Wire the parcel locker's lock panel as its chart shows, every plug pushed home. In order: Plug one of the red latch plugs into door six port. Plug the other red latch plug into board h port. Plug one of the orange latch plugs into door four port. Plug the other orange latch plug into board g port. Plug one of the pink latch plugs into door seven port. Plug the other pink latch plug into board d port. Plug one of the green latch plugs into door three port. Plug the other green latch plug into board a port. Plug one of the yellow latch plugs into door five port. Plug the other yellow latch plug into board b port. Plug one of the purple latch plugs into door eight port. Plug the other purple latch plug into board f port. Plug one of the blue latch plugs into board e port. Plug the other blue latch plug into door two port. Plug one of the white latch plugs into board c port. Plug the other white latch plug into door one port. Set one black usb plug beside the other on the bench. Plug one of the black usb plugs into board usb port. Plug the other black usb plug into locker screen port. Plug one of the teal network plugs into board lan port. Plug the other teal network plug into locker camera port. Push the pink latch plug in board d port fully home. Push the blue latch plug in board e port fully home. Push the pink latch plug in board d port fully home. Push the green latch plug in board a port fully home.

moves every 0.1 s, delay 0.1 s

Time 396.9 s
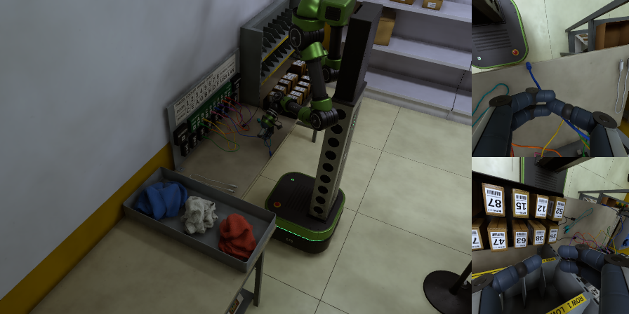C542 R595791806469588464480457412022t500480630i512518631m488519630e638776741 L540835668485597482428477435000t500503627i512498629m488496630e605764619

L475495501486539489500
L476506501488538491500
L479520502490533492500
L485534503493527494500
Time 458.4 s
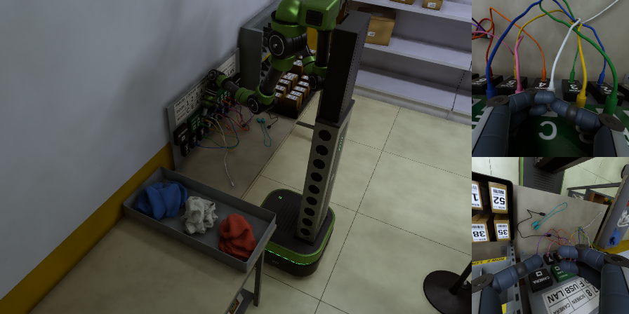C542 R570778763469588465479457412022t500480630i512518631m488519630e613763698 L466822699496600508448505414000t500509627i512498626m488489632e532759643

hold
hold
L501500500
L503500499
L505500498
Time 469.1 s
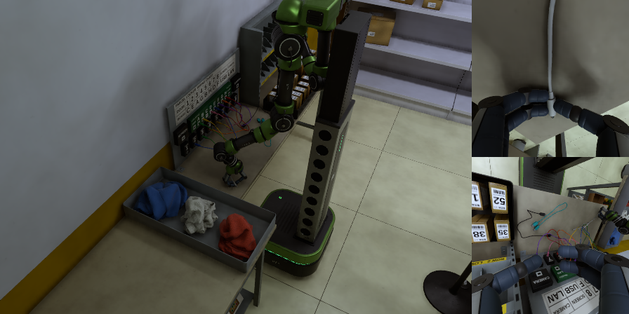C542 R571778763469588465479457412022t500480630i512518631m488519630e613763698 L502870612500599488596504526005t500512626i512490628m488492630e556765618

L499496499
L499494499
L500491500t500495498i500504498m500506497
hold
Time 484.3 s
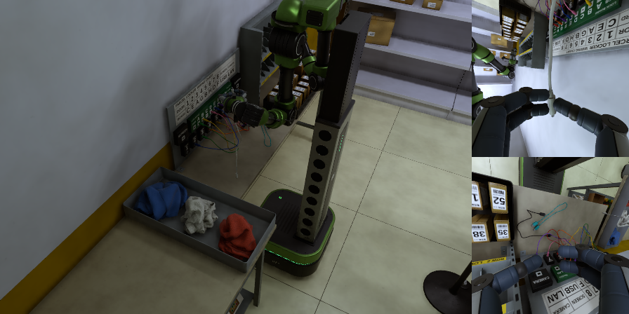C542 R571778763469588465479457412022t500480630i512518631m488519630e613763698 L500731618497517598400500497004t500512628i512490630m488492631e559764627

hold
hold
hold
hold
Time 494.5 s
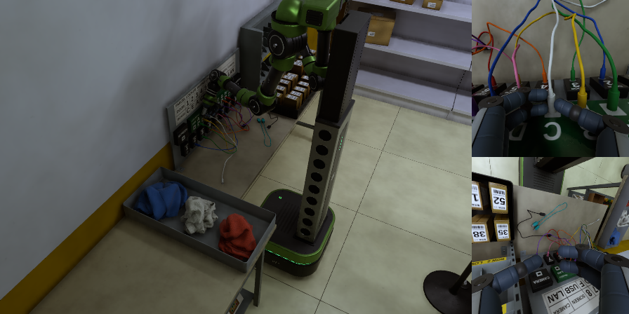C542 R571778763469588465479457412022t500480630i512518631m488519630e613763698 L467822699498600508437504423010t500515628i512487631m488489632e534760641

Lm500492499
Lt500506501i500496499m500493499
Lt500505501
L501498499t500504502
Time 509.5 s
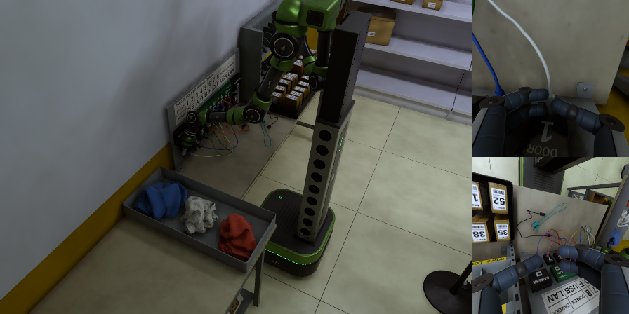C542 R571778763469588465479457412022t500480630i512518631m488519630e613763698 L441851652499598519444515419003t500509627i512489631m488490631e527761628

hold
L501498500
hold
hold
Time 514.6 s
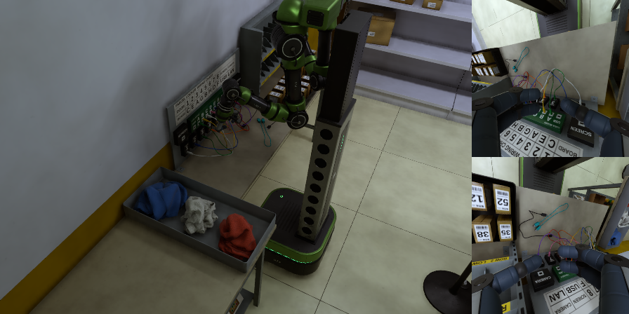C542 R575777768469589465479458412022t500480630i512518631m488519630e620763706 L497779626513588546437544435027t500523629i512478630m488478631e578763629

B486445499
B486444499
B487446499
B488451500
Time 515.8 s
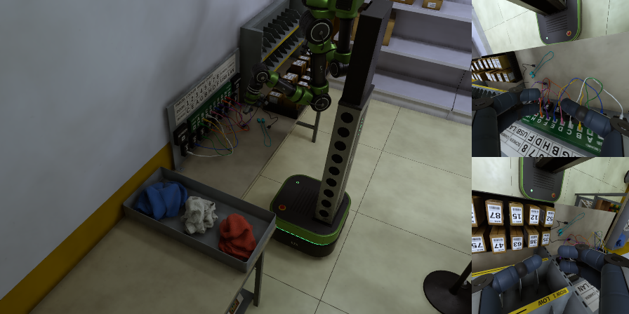C542 R604777798469588465479458412022t500480630i512518631m488519630e647763734 L525778658513588546437543436027t500523629i512478630m488478631e604763657

hold
hold
hold
hold
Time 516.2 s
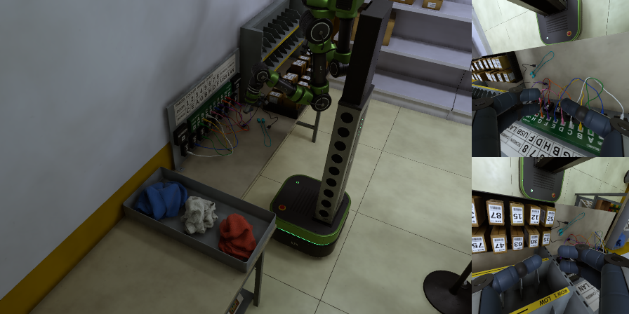C542 R605778800468588465479457412022t500480630i512518631m488519630e647763734 L527778659513588546437543435027t500523629i512478630m488478631e604763657

hold
hold
hold
hold
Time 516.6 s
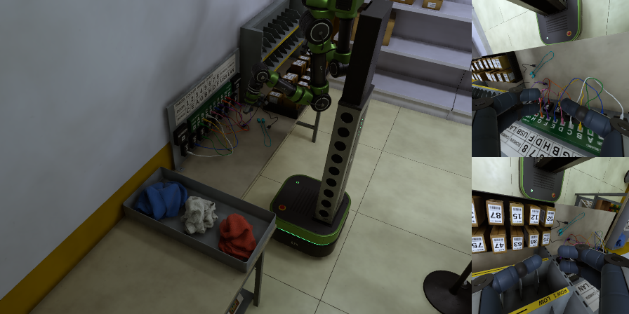C542 R604778799469588465479457412022t500480630i512518631m488519630e647763734 L526778658513588546437543435027t500523629i512478630m488478631e604763657

L505503510503497498500
L509508520506493494500
L514515534510485490500
L516519545513478486500
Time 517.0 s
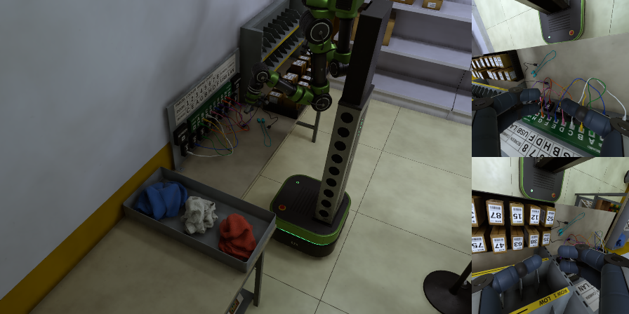C542 R604778799469588465479457412022t500480630i512518631m488519630e647763734 L528779662514586550441548434027t500523629i512478630m488478631e607763656

L514525555514469481500
L510528561513462477500
L507531566510457476500
L509531569507457476500
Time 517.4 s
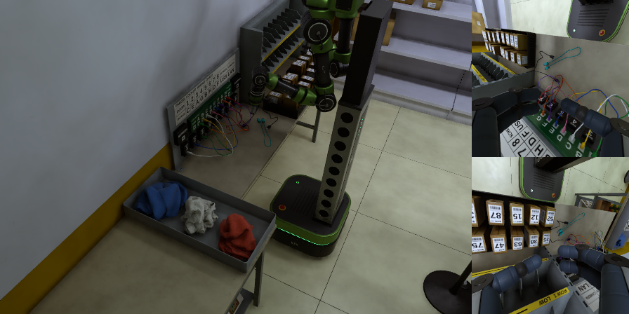C542 R604778799469588465479457412022t500480630i512518631m488519630e647763734 L532789684509573568485568428027t500523629i512478630m488478631e611762652

L525524562503460479500
L541517553499464482500
L545516552495466483500
L540519558492465484500
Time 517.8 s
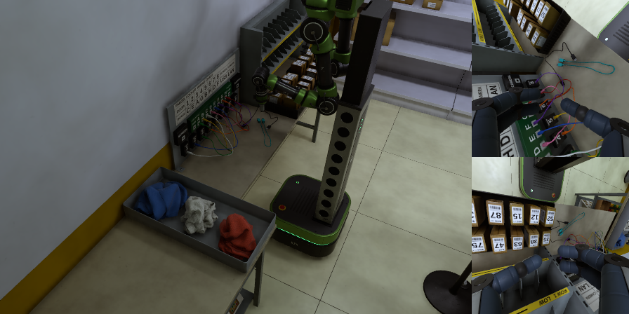C542 R604778799469588465479457412022t500480630i512518631m488519630e647763734 L539795702496572569526568431027t500523629i512478630m488478631e615760640

L534527565488464484500
L529533569485464485500
L526543565480464486500
L522553557475465487500
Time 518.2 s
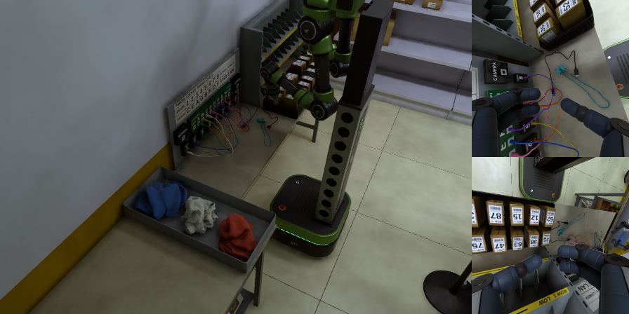C542 R604778799469588465479457412022t500480630i512518631m488519630e647763734 L550807725482584551567548443027t500523629i512478630m488478631e599763638

L517564543471473488500
L512572529470482489500
L507575517471493490500
L503575509473501490500
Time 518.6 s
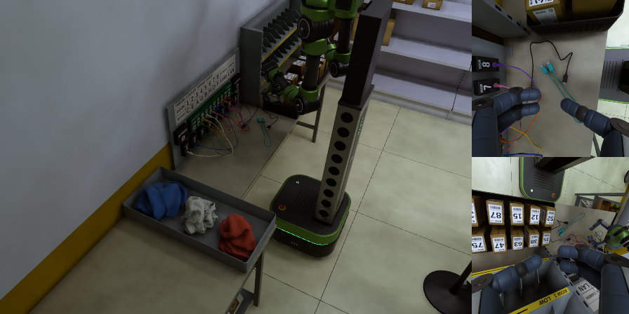C542 R604778800469588465479457412022t500480630i512518631m488519630e647763734 L555830736485598515585521451027t500523629i512478630m488478631e585765658

L501570504479505491500
L500564500487504494500
L501554498
L501543497
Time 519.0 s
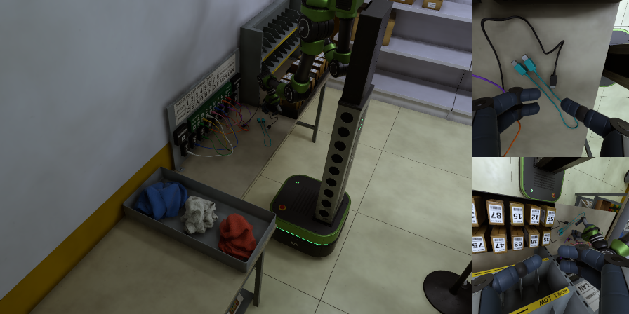C542 R604778800469588465479457412022t500480630i512518631m488519630e647763734 L555852737493600497583504445027t500523629i512478630m488478631e577762675

L501528498
L501515498
hold
hold
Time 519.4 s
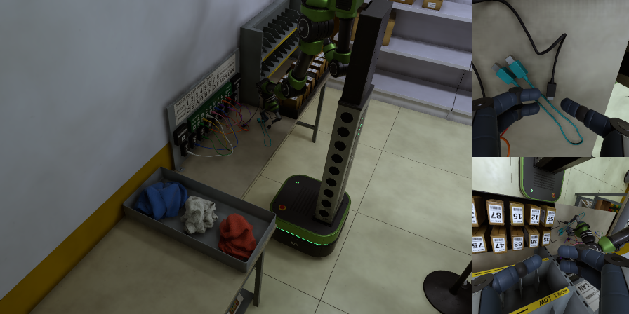C542 R604778799469588465479457412022t500480630i512518631m488519630e647763734 L555859736493600497583504445027t500523629i512478630m488478631e575761679

hold
L502507501500500499500t500499500i500501500m500501499
L503515502m500502499
L503520503t500501500i500500501m500501499
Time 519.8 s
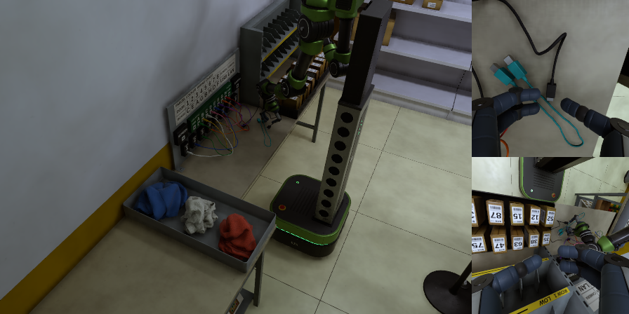C542 R604778799469588465479457412022t500480630i512518631m488519630e647763734 L555861736494600497583503445026t500522629i512479630m488479631e575760681

L503520503t500500501i500501500
L502518502
L502515500
L501510499t500499500
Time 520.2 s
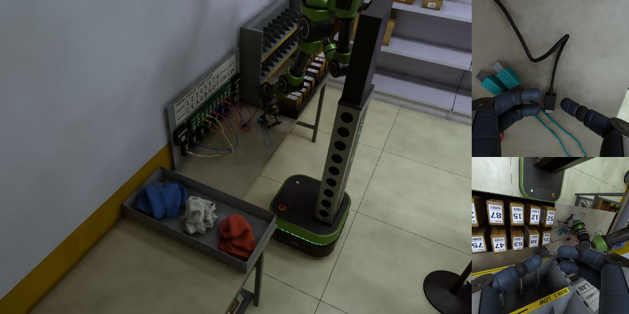C542 R604778800469588465479457412022t500480630i512518631m488519630e647763734 L556868738494600497583503445026t500522630i512480630m488480630e572758687

L501507498
hold
hold
L498502498
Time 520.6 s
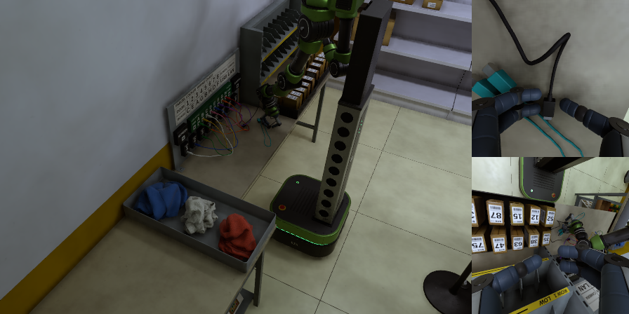C542 R605778799469588465479457412022t500480630i512518631m488519630e647763734 L556869737494600497583503445024t500521629i512480630m488480630e571757689

L497503496t500501501
L498504494
L499506494t500497501i500504500m500504500
L500506494t500497501i500505500
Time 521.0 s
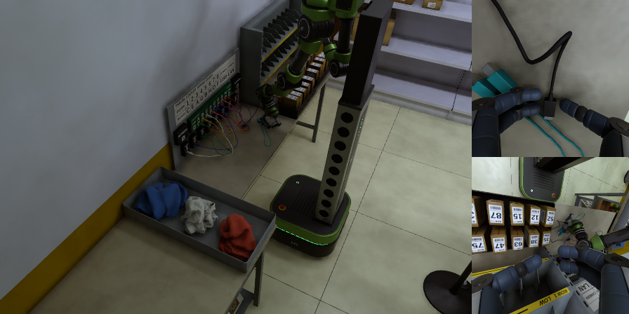C542 R605778800469588465479457412022t500480630i512518631m488519630e647763734 L556869737495600497583503445024t500520628i512480630m488480630e571757689

Lt500497502m500504501
Lt500498502i500505500m500504500
Lt500498502i500504500m500505500
Lt500498502i500504501m500505500
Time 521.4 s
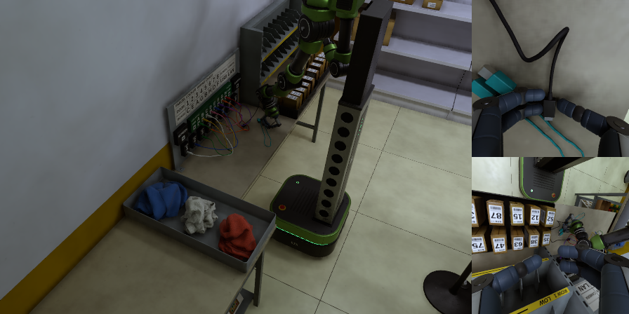C542 R605778799468588465479457412022t500480630i512518631m488519630e647763734 L556870737495600497583503445014t500516627i512486630m488484631e571757689

Lt500503503i500504501m500500501
Li500504501m500499500
Lt500503502i500504500
Lt500500501i500501500m500502499
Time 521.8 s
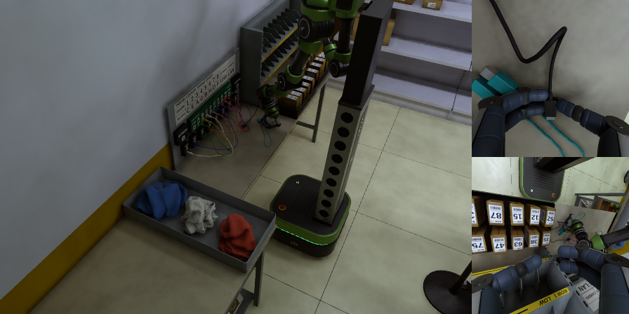C542 R605778799469588465479457412022t500480630i512518631m488519630e647763734 L556869737495600497583503445012t500516627i512489630m488485631e571757688

Lt500496499i500503498m500506497
Lt500491496i500506496m500509495
Lt500490495i500508496m500510495
L499502498t500491496i500507497m500509496
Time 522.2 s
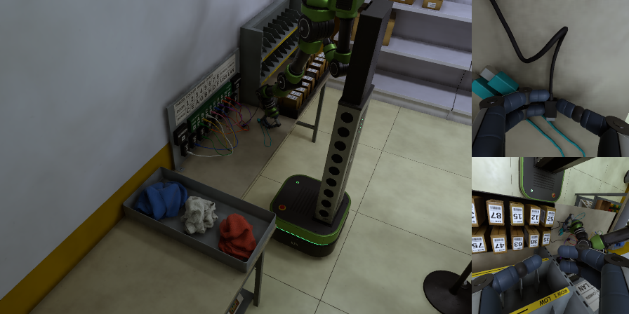C542 R605778799469588465479457412022t500480630i512518631m488519630e647763734 L556870737494600497583503445009t500515626i512490629m488487629e571757689

L499500498t500492497
L499498498
L499496498
L500493499
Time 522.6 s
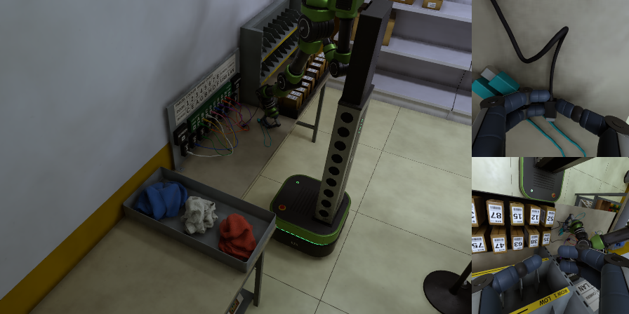C542 R604778800469588465479457412022t500480630i512518631m488519630e647763734 L556870737494600497583503445009t500514626i512490629m488487630e571757688

L500491499
L501492499
hold
hold
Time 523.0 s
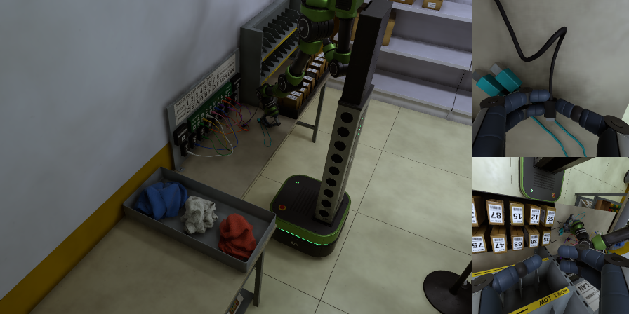C542 R604778799469588465479457412022t500480630i512518631m488519630e647763734 L555867736494600497583503445009t500514626i512490629m488487630e572759685

hold
hold
hold
L500504499
L500507499t500492496i500507496
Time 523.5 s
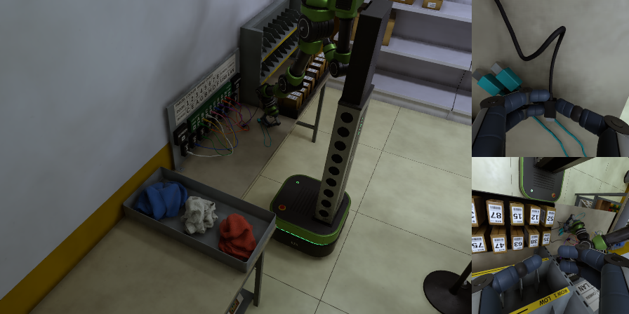C542 R604778799469588465479457412022t500480630i512518631m488519630e647763734 L555868737494600497583503445009t500514626i512490629m488487630e572758686

L500507499t500495498i500503498m500506497
Lt500502501i500495500m500498499
Lt500507503i500490501m500493500
Lt500508503i500489501m500493500
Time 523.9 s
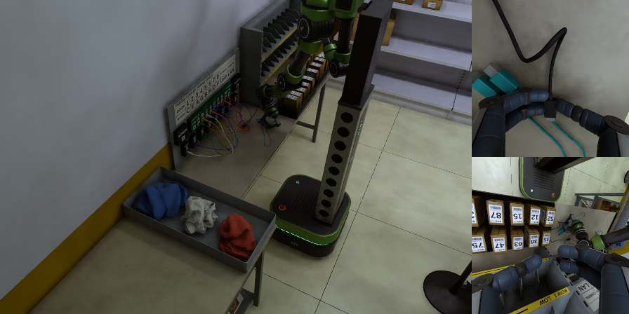C542 R604778800469588465479457412022t500480630i512518631m488519630e647763734 L555869737494600497583503445014t500516627i512487630m488484630e571757688

Li500492501m500493501
Lt500505502m500497501
Li500499500
Lt500504502
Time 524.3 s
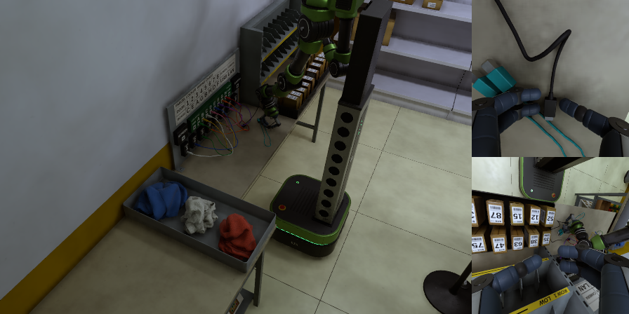C542 R604778799469588465479457412022t500480630i512518631m488519630e647763734 L555869737494600497583503445025t500521629i512479631m488479631e571757688

L499501496
L498502494
L499504492
L500506493
L500507494t500498502i500504500m500505500
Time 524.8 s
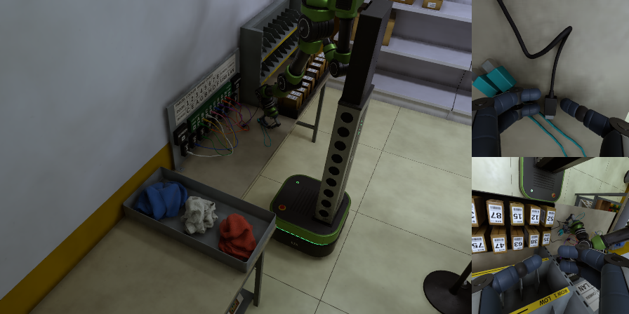C542 R605778800469588465479457412022t500480630i512518631m488519630e647763734 L555869736494600497583503445026t500522629i512479631m488479631e571758687

Lt500497502i500505500
Lt500497502i500505500m500505500
Lt500497502i500505500m500505500
Lt500497502i500505500m500505500
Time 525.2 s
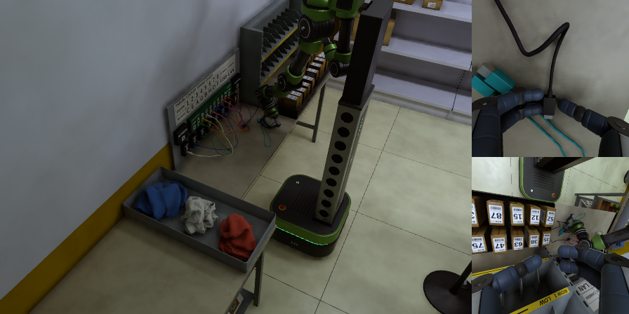C542 R605778799468588465479457412022t500480630i512518631m488519630e647763734 L555869735495600497583503445017t500517628i512483630m488483631e571758687

L499505497m500505500
Lt500502501i500500501m500501499
Lt500497499i500503498m500505497
Lt500492497i500507497m500508496
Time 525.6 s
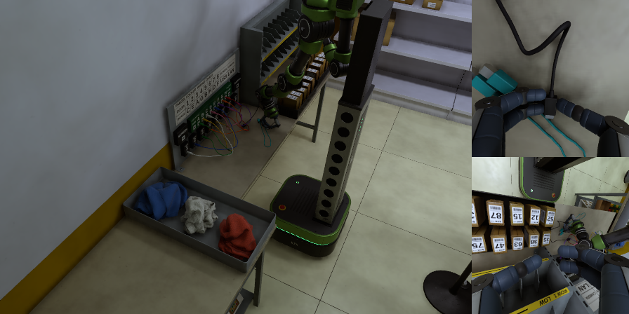C542 R605778799468588465479457412022t500480630i512518631m488519630e647763734 L555869735495600497583503445014t500516627i512486630m488485631e571758687

Lt500489495i500509496m500510495
hold
L500502498
L500500499
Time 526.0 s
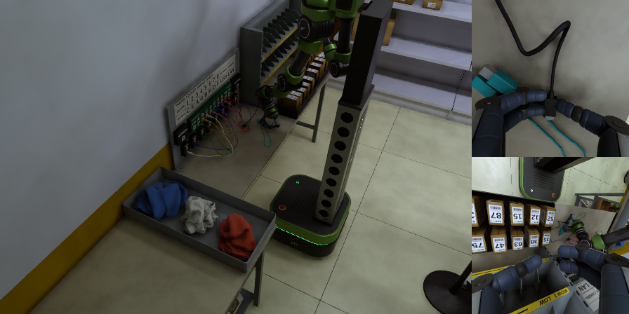C542 R605778799469588465479457412022t500480630i512518631m488519630e647763734 L555870735494600497583503445011t500515626i512487629m488487630e571758687

L500499499
L500497499
L500494499
L500491499t500493497i500507497m500508497
